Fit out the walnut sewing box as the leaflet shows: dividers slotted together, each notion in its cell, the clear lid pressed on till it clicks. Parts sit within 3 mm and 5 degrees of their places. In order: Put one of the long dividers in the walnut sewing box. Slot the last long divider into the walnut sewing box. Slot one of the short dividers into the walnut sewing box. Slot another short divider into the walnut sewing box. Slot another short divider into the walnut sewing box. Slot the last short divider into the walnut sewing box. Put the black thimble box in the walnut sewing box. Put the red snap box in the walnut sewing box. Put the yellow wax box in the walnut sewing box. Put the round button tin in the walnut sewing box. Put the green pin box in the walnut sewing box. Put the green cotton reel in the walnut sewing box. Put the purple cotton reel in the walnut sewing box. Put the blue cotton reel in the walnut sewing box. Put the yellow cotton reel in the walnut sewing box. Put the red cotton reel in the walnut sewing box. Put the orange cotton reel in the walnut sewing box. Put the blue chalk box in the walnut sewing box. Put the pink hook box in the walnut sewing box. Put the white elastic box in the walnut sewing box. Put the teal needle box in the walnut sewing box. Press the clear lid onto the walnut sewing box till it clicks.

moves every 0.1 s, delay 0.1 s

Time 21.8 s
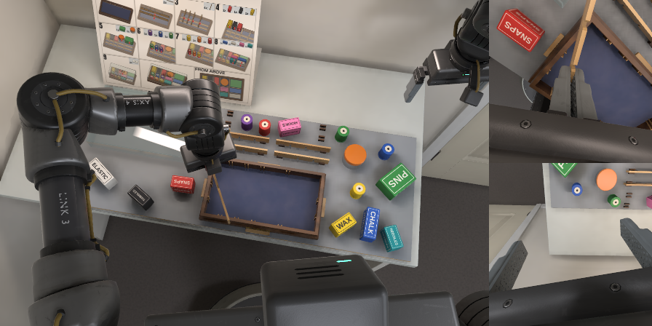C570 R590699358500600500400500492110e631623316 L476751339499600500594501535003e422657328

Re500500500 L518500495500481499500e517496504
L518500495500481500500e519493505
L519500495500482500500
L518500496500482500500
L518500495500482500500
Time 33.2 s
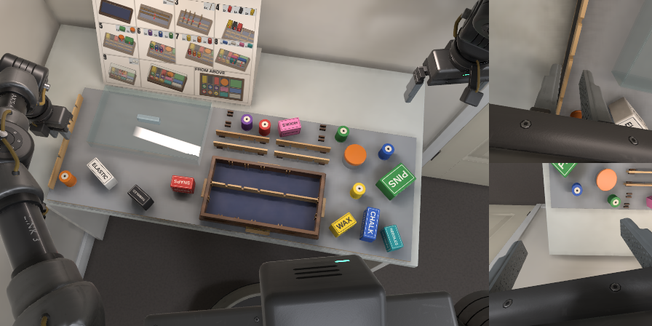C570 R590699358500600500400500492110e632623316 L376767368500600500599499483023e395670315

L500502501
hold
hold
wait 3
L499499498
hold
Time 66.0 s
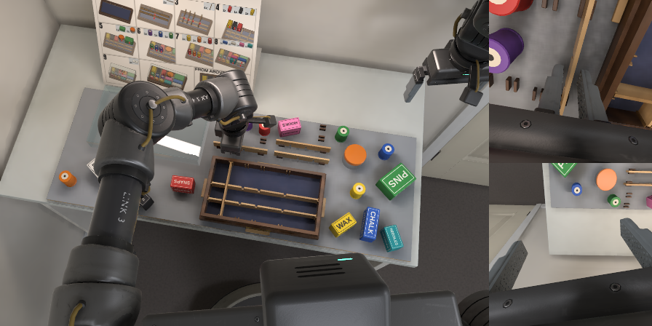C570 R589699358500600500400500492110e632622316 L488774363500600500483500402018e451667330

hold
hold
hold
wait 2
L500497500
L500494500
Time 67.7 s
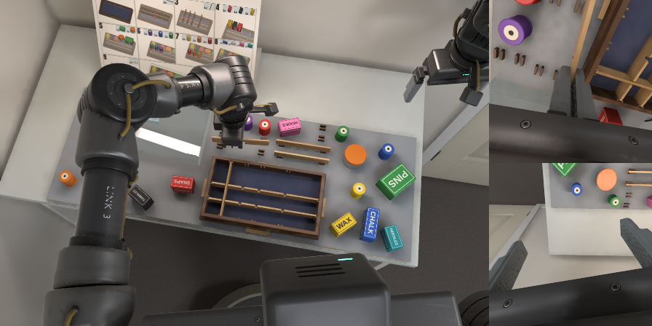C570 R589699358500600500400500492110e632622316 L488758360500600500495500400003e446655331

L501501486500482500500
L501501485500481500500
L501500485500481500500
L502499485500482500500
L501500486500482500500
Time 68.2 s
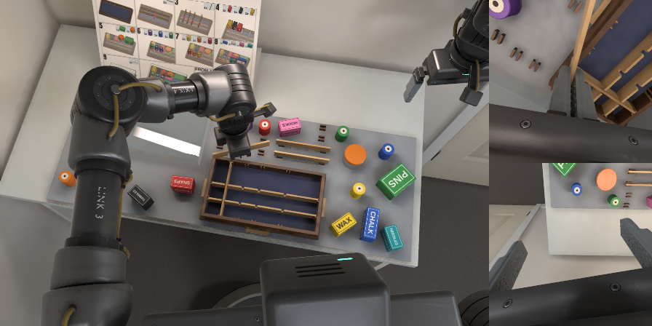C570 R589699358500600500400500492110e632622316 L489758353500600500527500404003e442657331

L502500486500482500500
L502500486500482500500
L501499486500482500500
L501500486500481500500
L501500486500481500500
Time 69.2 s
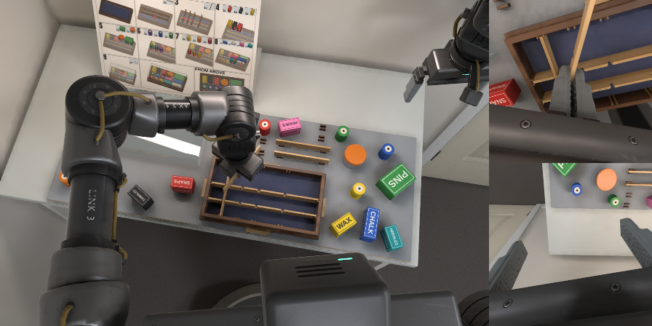C570 R589699358500600500400500492110e632622316 L490758339500600500581500441003e436663330

L501500486500481500500e499502500
L501500486500481500500e501497500
L501500486500482500500e503494501
L501501487500484500500
L501504489500487500500
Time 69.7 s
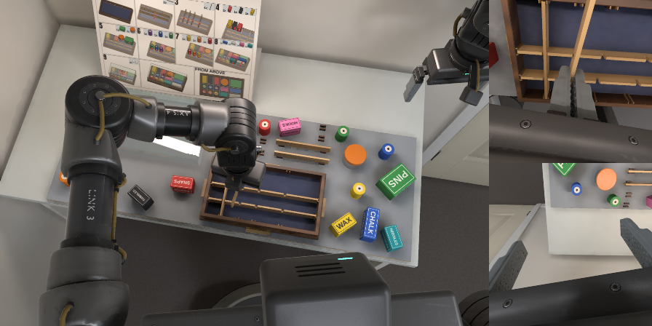C570 R589699358500600500400500492110e632621316 L491758332500600500595500470003e436663330

R500498500 L501506493500491500500
L500510495499494500500
L500511498
L500510499500499500500
L500507500
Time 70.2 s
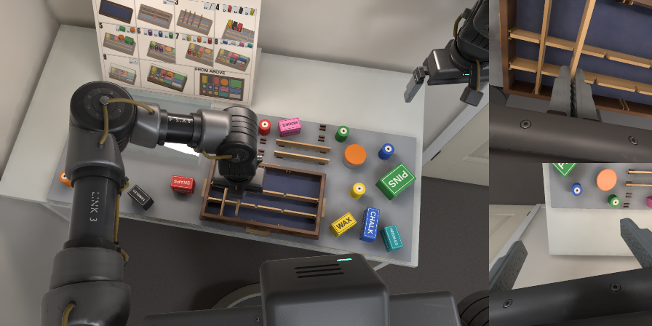C570 R590699358500600500400500492110e632622316 L491763329500600499598500483003e437667330

L500505500
R499500500
hold
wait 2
L500501500
L500502500
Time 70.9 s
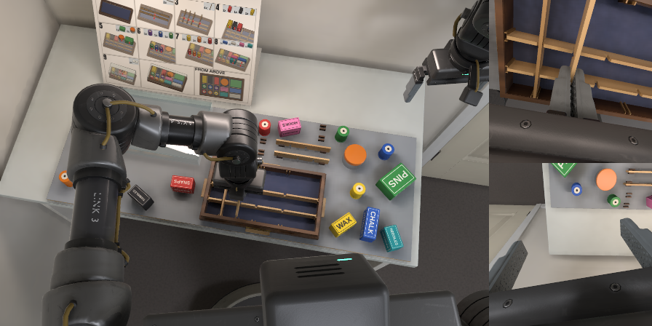C570 R589699358500600500400500492110e631622316 L491764329500600500598500483003e437669330

L500503499
L500504499
L500504500
L500504500
L500505500
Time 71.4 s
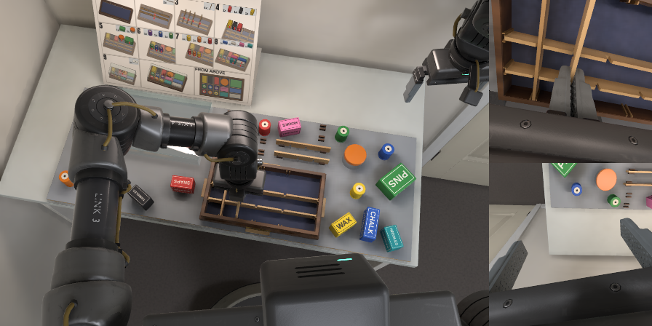C570 R589699358500600500400500492110e631622316 L491766329500600500598500483003e437670330

L500505500
L500506500
L500506500
L500507500
L500507500
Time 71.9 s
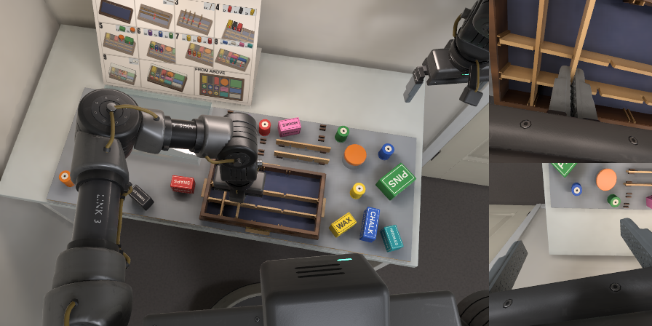C570 R589699358500600500400500492110e631622316 L491769329500600500598500482003e437672329

L500507500
L500506500
L499505500
L499505499
hold
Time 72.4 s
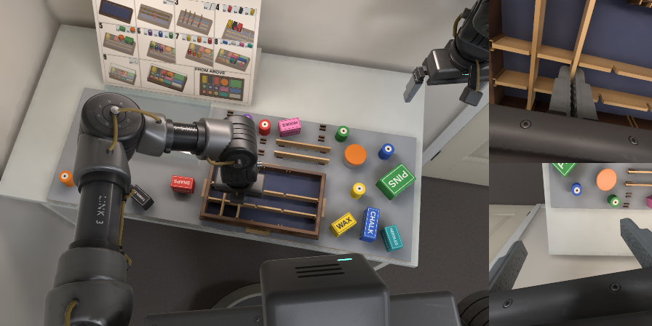C570 R589699358500600500400500492110e631622316 L491772329500600500598500482003e438674329

hold
R500500500 L500502500500500500514
L500502500500500500513
hold
hold
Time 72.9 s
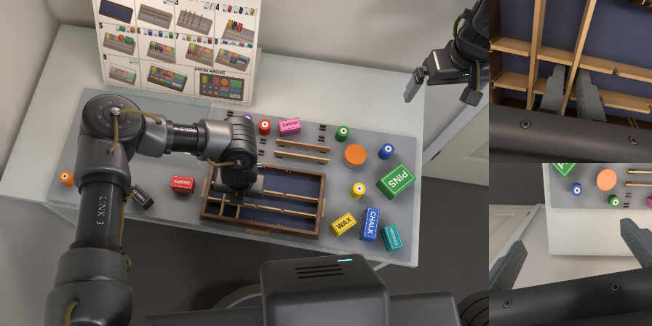C570 R589699358500600500400500492110e631622316 L491773329500600500598500482017e438675329

hold
hold
L500497499
L500494500
L500489500
L500485500e500486502
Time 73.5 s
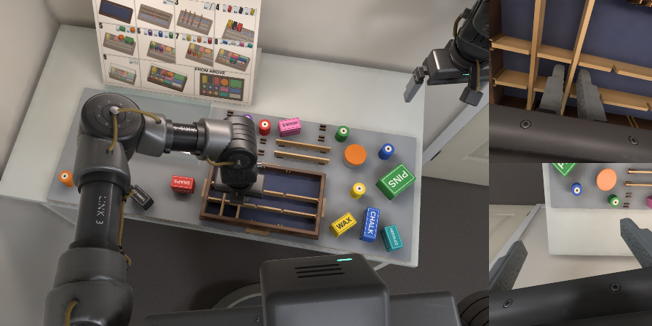C570 R589699358500600500400500492110e631622316 L491772329500600500598500483016e438674329

L500480500
L500477499
R498503499500498500500 L498477500
R495505500500496500492e496497501 L495478500500501500505
R488509501500493500500e490494504 L487483500500503500500
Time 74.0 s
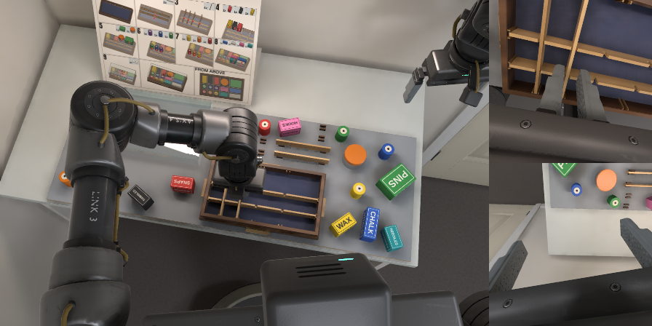C570 R589700358500600500400500491110e632621316 L491761329500600500598500482016e437666330

R482513502500490500484e485493507 L479487500500505500512
R476517502500487500500e481493510 L471492500500507500500
R474520502500484500491e479496512 L464496499500509500507
R474521502500484500500 L462499499500510500500
R474521502500484500492 L461499499499510500507
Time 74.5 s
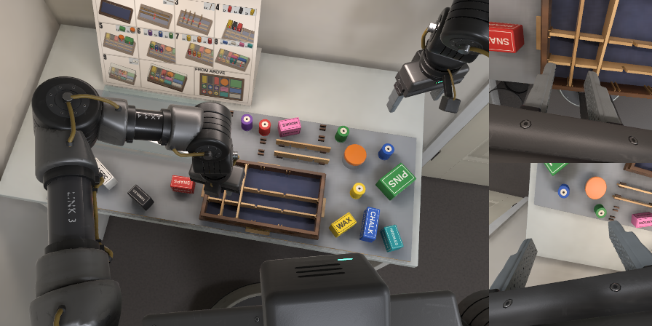C570 R579708359500600500405500469085e623619320 L478756329501600501596500471035e425661328

R474521502501484500500 L461499499499510500500
R474521502501483501492 L461499500500509500507
R473522502500483501500 L461499500500509500500e465492485
R473521503500484500492 L461498499500510500507
R473521503500484500500 L460498499500510501500
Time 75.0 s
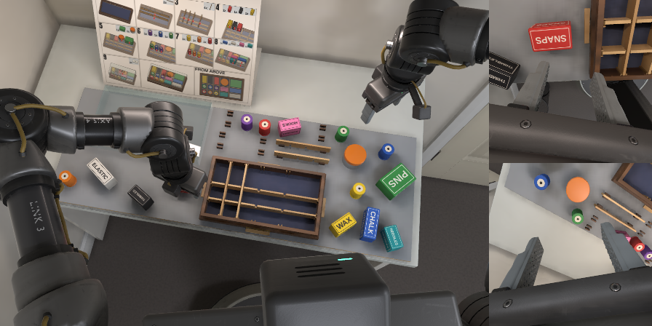C570 R565719361500600500418500443063e613624328 L457755328501600500589499455055e406658322

R473522503500483500491 L459498499500510500507
R474521503500484500500e474510511 L460498500500509500500
R474521502500484500492 L461497500500509500505
R473520502501484500500 L466498499500508500500
R473522502501483501492 L471498499500507500500
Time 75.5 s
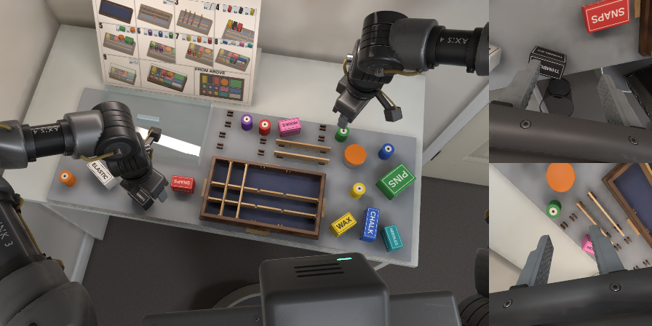C570 R551731362501600499438500421044e599630335 L437754328501600500580499440068e388655311

R475522503500483501500 L480499499500505501500
R476522503500484500491 L489499500500503501500
R476521503500484500500 L495500501
R475522502500484500494e470513505 L498500500500501500505
R475520502501485500500
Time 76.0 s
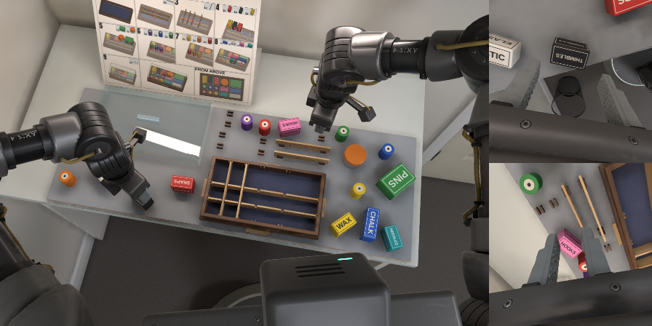C570 R538742364500600499465499406021e585638339 L429754328500600500576500435068e382654305

R477520501501487500497
R484519501500490501500
R490517501500493501500 L501500500500500500497
R495516501
R499515500
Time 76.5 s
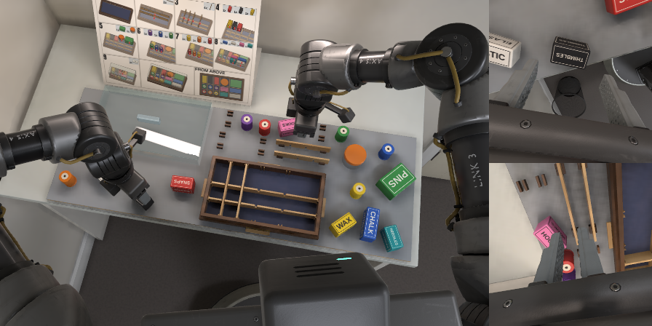C570 R529752364500600500483499401018e573645341 L429754328500600500575500434071e381654305

R501515499
R500514499
R499514500e499515500
R500515500 Le501498501
R500513500e501515500
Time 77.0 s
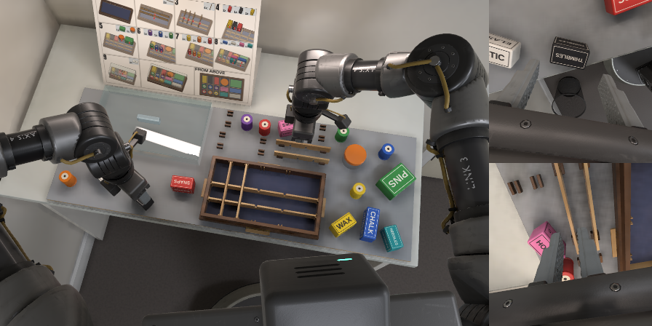C570 R528760364500600500483500401018e572652341 L429754328500600500575500434070e381655305

R500510500
R501508499 L500500500
R500504500
R500502500 L500500500
hold
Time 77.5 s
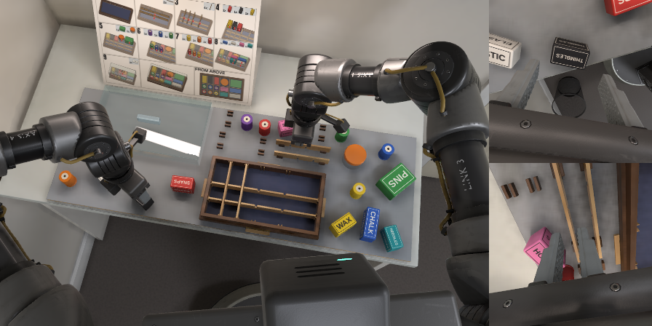C570 R529764364500600500483500402018e572657341 L429754328500600500575500434070e382654305

R500500500
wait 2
R500502500
R500504500
R500506500
R501508500
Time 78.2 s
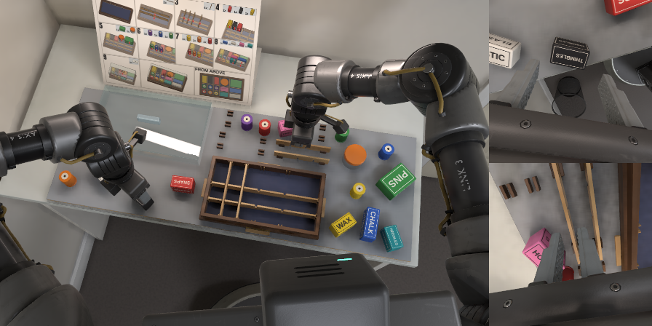C570 R528765364500600500483500402018e572658341 L429754328500600500575500434070e382654305

R501509499
R501509499
R500509500
R500509500
R500510500
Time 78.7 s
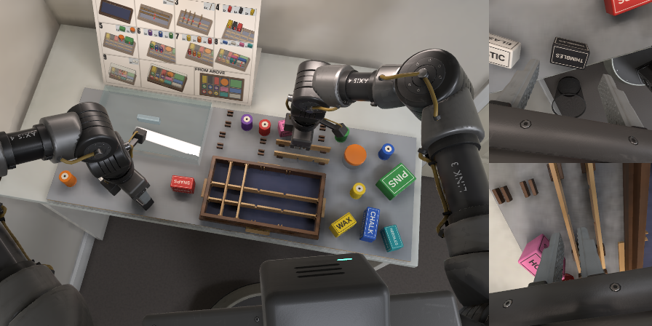C570 R529770364500600500483500402018e571661341 L429754328500600500575500434070e382654305

R500510499
R500507500
R500504500
hold
R500501499
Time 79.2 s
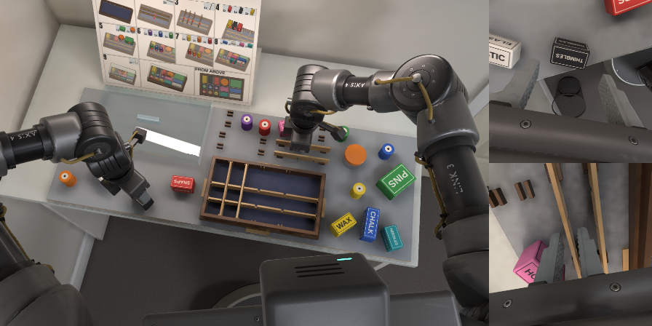C570 R529774364500600500483500402018e570665340 L429754328500600500575500434070e382654305

hold
hold
R500500500500500500482
hold
hold
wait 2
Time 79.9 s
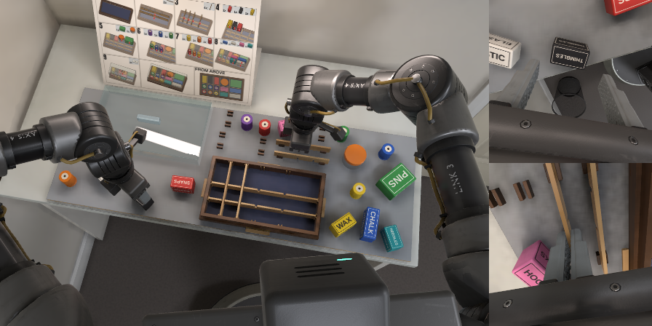C570 R529774364500600500483500402004e570665340 L429754328500600500575500434070e382654305

hold
R501498500
R501495500
R500489500
R500485500
R500481500
R500479499
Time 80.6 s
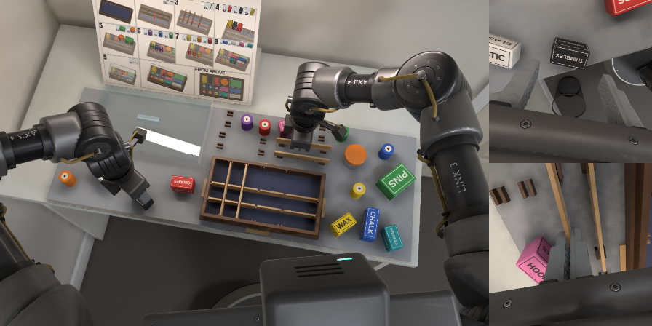C570 R529770364500600500483500402003e571662341 L429754328500600500575500434070e382654305

R500477499500499499500
R499479498500498499500
R497483496500495500500
R495487493500492500500
R493492490500488500500
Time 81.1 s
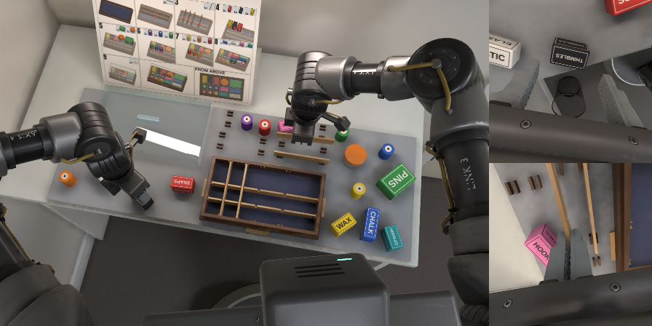C570 R528760363500600500486500401003e573654341 L429754328500600500575500434070e382654305

R491496488499485500500
R490499486499483500500
R490500486500483500500
R489500485500482500500
R489500485500482500500e489494499
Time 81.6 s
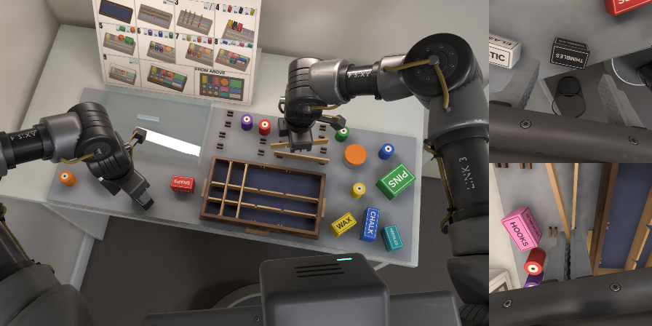C570 R524758357500600500513500401003e570651341 L429754328500600500575500434070e382654305

R489500485500482500500
R490500486500483500500
R489500486500483500500
R489500485500482500500
R489500485500482500500
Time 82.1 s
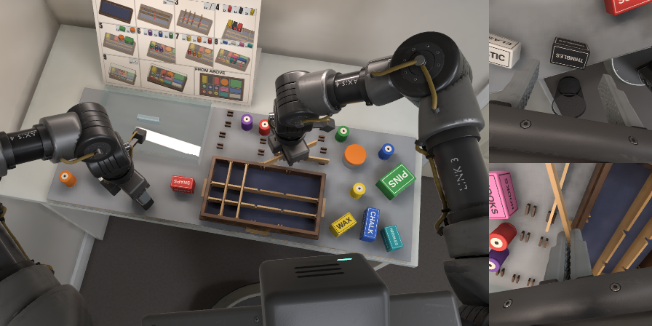C570 R518758350500600500543500410003e565649340 L429754328500600500575500434070e382654305

R489500485500482500500
R489500485500482500500e486494497
R490500485500482500500
R490500485500482500500
R489500485500483501500e493502499
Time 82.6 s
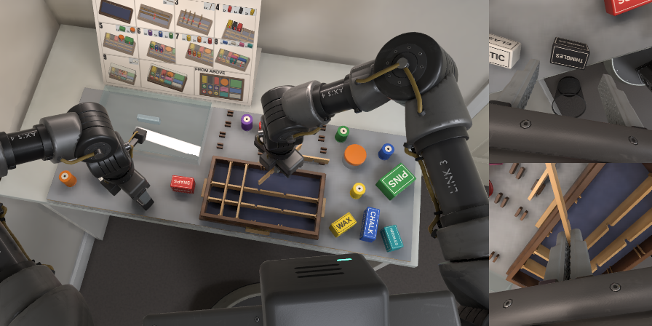C570 R512758342500600500570500428003e558647339 L429754328500600500575500434070e382654305

R489500485499483501500e493506499
R490500485499482500500
R490500486500482500500
R489499486501482500500
R489499485500483500500e492504498
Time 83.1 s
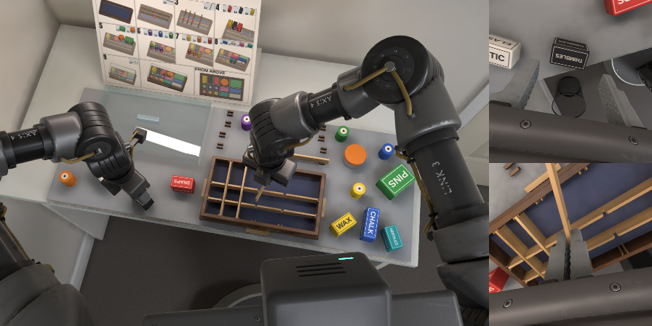C570 R507758334500600500589500454003e553648338 L429754328500600500575500434070e382654305

R490501486500484500500e494509499
R492503488500486500500
R494504491500489500500e495510499
R496509494500493500500e500517501
R498511497500496500500
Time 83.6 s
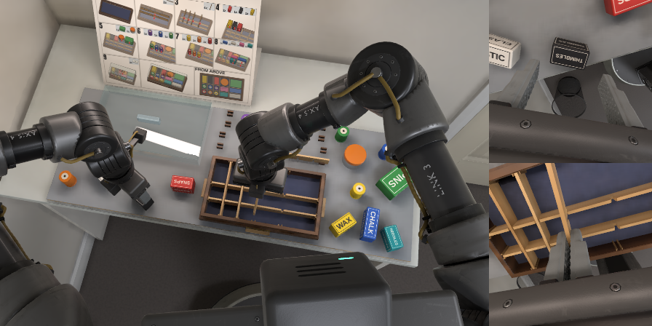C570 R502759328500600500598500479003e549651337 L429754328500600500575500434070e382654306

R499511499
R500509500
R500507499
R500505499
hold
